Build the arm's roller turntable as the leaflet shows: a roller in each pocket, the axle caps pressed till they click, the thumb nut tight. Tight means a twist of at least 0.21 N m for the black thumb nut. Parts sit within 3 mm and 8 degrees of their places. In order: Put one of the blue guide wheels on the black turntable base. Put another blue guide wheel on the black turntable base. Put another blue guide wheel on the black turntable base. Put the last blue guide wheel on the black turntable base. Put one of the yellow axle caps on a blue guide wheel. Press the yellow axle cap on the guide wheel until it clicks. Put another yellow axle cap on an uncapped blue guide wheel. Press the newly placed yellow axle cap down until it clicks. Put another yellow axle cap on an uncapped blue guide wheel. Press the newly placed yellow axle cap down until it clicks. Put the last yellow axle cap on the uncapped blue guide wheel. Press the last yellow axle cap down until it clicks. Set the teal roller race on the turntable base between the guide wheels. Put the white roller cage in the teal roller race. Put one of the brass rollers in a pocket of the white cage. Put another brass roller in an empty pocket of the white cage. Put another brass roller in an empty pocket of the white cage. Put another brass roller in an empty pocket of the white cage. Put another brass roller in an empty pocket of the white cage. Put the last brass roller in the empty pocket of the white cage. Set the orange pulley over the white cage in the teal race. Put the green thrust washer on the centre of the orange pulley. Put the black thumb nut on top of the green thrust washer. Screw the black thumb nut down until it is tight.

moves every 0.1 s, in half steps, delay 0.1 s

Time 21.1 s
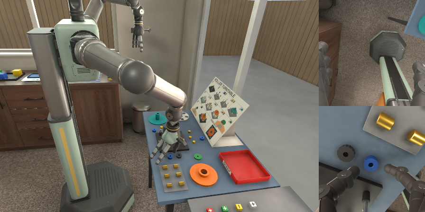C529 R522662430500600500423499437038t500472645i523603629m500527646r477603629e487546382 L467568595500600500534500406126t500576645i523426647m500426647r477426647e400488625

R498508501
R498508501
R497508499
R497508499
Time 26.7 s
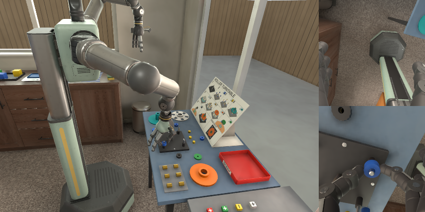C529 R514658446500600500413500450023t500479645i523578645m500520647r477578645e491548387 L467568595500600500534500406126t500576645i523426647m500426647r477426647e399488625

R497494499t500499500i500502499m500501500r500502499
R498472501t500495500i500503499m500505500r500503499
R500446504500502500500t500492500i500513493m500507500r500513493
R505426520i500517491r500517491
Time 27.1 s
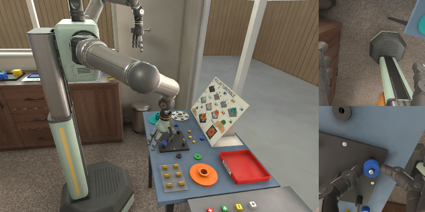C529 R514654446500600500413500450029t500476645i523580644m500522647r477580644e490546386 L467568595500600500534500406126t500576645i523426647m500426647r477426647e399488625

R512424539500504500500t500496500i500516490m500503500r500516490
R521450563500506500500i500512491r500512491e544478550
R530486581500506500500e562488572
R533510593500508500500i500508493r500508493e563498590
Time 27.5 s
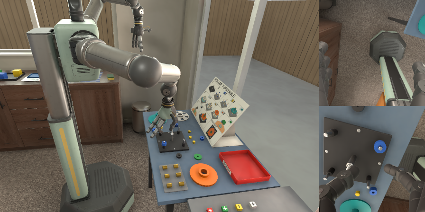C529 R518642456500600500412501453038t500471645i523596635m500527646r477596635e498542395 L467568595500600500534500406126t500576645i523426647m500426647r477426647e400488625

R533524591500508500500e559512594
R531526587500508500500
R528528586500508500500
R528528586502508499500i500502498r500502498
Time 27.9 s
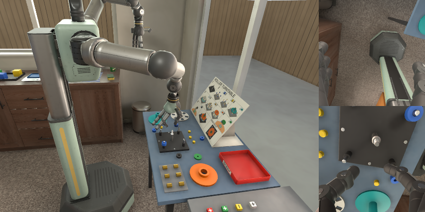C529 R526647476500600499409500459038t500471645i523601630m500527646r477601630e509545415 L467568595500600500534500406126t500576645i523426647m500426647r477426647e399488625

R531528587502508499500
R532528585499508498500
R527532580499506498500
R521532561502504499500
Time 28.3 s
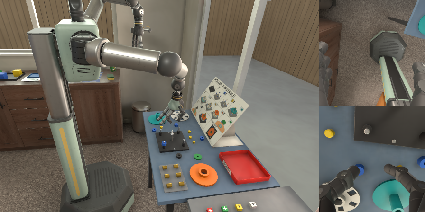C529 R533654496500600499407500464038t500471645i523601631m500527646r477601631e514550435 L467568595500600500534500406126t500576645i523426647m500426647r477426647e399488625

R514528538502504499500
R506516517
R499504503
hold
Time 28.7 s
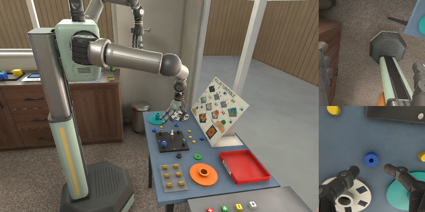C529 R536659503500600500406500466038t500471645i523601631m500527646r477601631e514553442 L467568595500600500534500406126t500576645i523426647m500426647r477426647e399488625

hold
hold
hold
R499498498
R500498496
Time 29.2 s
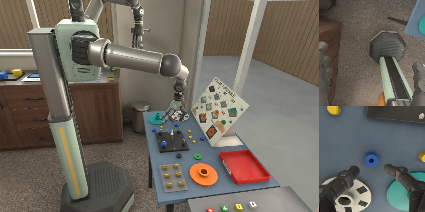C529 R535659503500600500406500466038t500471645i523601631m500527646r477601631e514553441 L467568595500600500534500406126t500576645i523426647m500426647r477426647e399488625

hold
R499498498
hold
hold
R498514496
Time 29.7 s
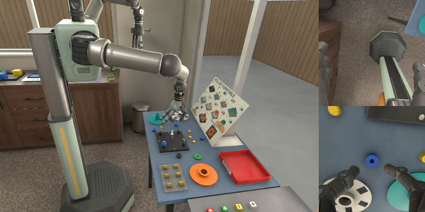C529 R536659503500600500406500466038t500471645i523601631m500527646r477601631e514553441 L467568595500600500534500406126t500576645i523426647m500426647r477426647e399488625

R497532495
R497538495
R498532496
R497516499
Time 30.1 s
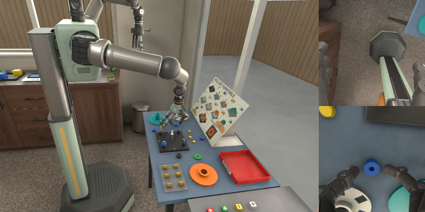C529 R536666502500600500406500466038t500471645i523601631m500527646r477601631e513557442 L467568595500600500534500406126t500576645i523426647m500426647r477426647e399488625

R497504499
hold
hold
R497500499t500501501i500502498m500499501r500502498
R497498499500498500500t500504501m500496501
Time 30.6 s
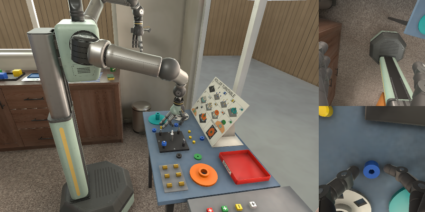C529 R536667502500600500406500466037t500471645i523601631m500526646r477601631e513558442 L467568595500600500534500406126t500576645i523426647m500426647r477426647e399488625

Rt500508500m500492500
R499498498500500500500t500511500m500489500
Rt500503499m500496499
Rt500506498i500499500m500492497r500499500
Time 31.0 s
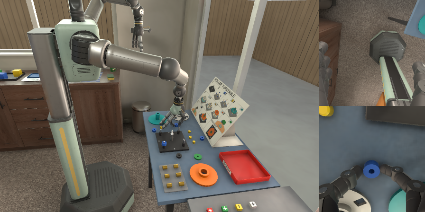C529 R536666502500600500406500466023t500478645i523600632m500519647r477600632e513558443 L467568595500600500534500406126t500576645i523426647m500426647r477426647e399488625

Rt500505498i500496503m500492497r500496503
Ri500495504r500495504
R497494499t500505499i500497503r500497503
R496486497500502500500i500499501r500499501
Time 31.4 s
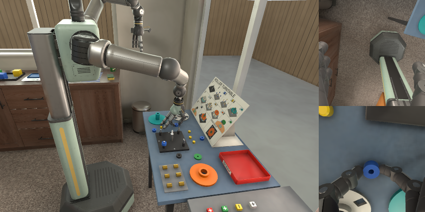C529 R536666502500600500406500466022t500479644i523592638m500518646r477592638e513557442 L467568595500600500534500406126t500576645i523426647m500426647r477426647e399488625

R487474486500506500500i500499500r500499500
R475462472500510500500
R459458451500516500500i500499501r500499501e496472437
R445458437502520499500i500495503r500495503
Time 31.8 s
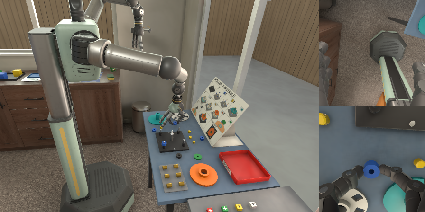C529 R531659497500600500404500473022t500479645i523591638m500518646r477591638e513553434 L467568595500600500534500406126t500576645i523426647m500426647r477426647e399488625

R438462430500522500500
R438464430500524500500i500498501r500498501
R439470434500524500500i500498501r500498501
R440474436498522501500i500497501r500497501
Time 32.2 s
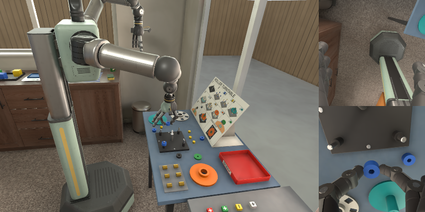C529 R517651482501600500400501491022t500479645i523587641m500518646r477587641e508550415 L467568595500600500534500406126t500576645i523426647m500426647r477426647e399488625

R453488449499516503500
R467502465499512503500i500497502r500497502
R482506480
R493502495500502500500
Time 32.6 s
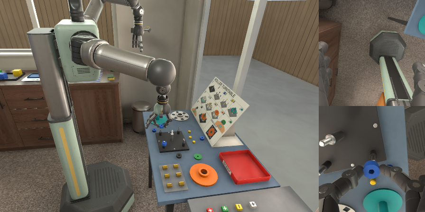C529 R510651473500600500400500500022t500479645i523584643m500518646r477584643e505550407 L467568595500600500534500406126t500576645i523426647m500426647r477426647e399488625

hold
hold
R497498499t500506498i500501499m500491497r500501499
R496500497t500511496m500484494
R496504497t500514495i500500499m500479492r500500499
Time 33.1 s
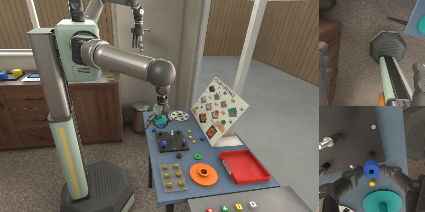C529 R510651473500600500400500500021t500479644i523583643m500518646r477583643e505550406 L467568595500600500534500406126t500576645i523426647m500426647r477426647e399488625

R496506497t500514495i500497501r500497501
R497506499t500514495i500495502m500479491r500495502
R499506498
R499508498
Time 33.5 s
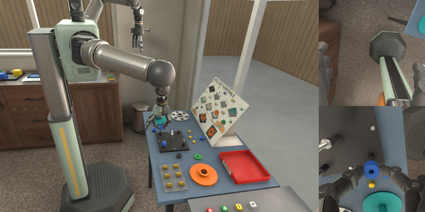C529 R509652473500600500400500500020t500480644i523580644m500517646r477580644e505551406 L467568595500600500534500406126t500576645i523426647m500426647r477426647e399488625

R497508499i500498501r500498501
R497510499
R498510501
R498510501
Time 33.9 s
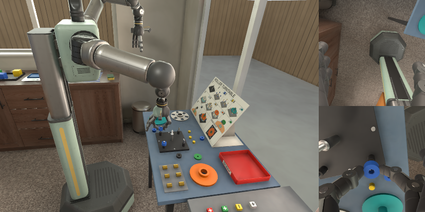C529 R509655473500600500400500500020t500480644i523578645m500517646r477578645e505552407 L467568595500600500534500406126t500576645i523426647m500426647r477426647e399488625

R497508499
R497508499
R497508499e503498505
R497508499
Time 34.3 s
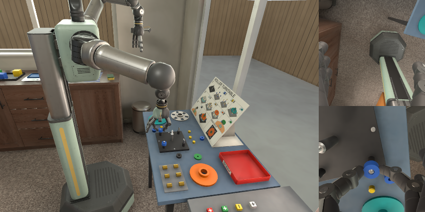C529 R509657473500600500400500501020t500480644i523578645m500517646r477578645e505553407 L467568595500600500534500406126t500576645i523426647m500426647r477426647e399488625

hold
R497502499
hold
hold
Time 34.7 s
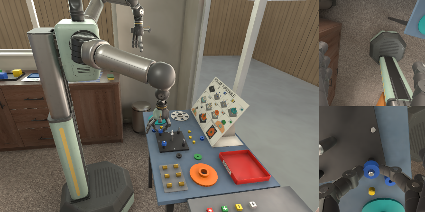C529 R509658473500600500400500500020t500480644i523578645m500517646r477578645e505553408 L467568595500600500534500406126t500576645i523426647m500426647r477426647e399488625

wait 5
Rt500507498m500489497
Rt500501500m500499500
Rt500499500m500501500
hold
Rt500499499m500501499
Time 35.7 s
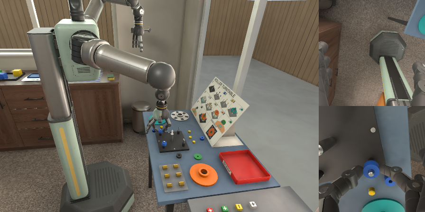C529 R509658473500600500400500500024t500478645i523578645m500519646r477578645e505553408 L467568595500600500534500406126t500576645i523426647m500426647r477426647e399488625

R496494502
R491472509500502500500t500495500i500502499m500505500r500502499
R484454521500508500500t500493500i500512494m500507501r500512494
R465470548500518500500t500493500i500517491m500507501r500517491
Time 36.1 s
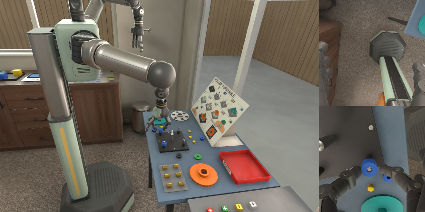C529 R508653475500600500400500503031t500473645i523581644m500522646r477581644e505551409 L467568595500600500534500406126t500576645i523426647m500426647r477426647e399488625

R452502567500524500500t500496500i500514492r500514492
R462530554500520500500t500499500i500513491r500513491
R477540531500512500500t500501500i500509493r500509493
R489526510i500507494r500507494
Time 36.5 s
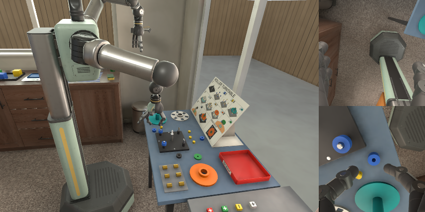C529 R500657486500600500401500517039t500470645i523599633m500527647r477599633e509557420 L467568595500600500534500406126t500576645i523426647m500426647r477426647e400488625

R496508500
Ri500502498r500502498
Ri500504497r500504497
hold
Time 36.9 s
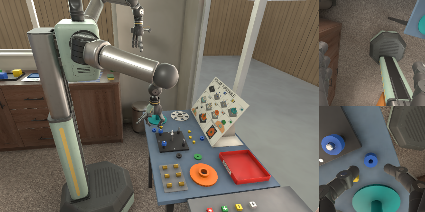C529 R499659486500600500402500517038t500471645i523600631m500527647r477600631e509557420 L467568595500600500534500406126t500576645i523426647m500426647r477426647e399488625

Ri500502498r500503498
R502498499
hold
hold
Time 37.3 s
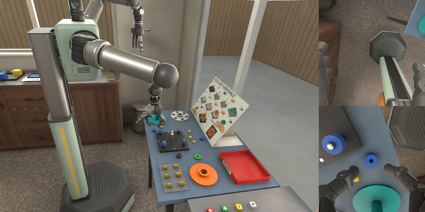C529 R500659487500600500402500517038t500471645i523602629m500527647r477602629e509557420 L467568595500600500534500406126t500576645i523426647m500426647r477426647e399488625

hold
R496516497
R497534495e499514507
R498540496
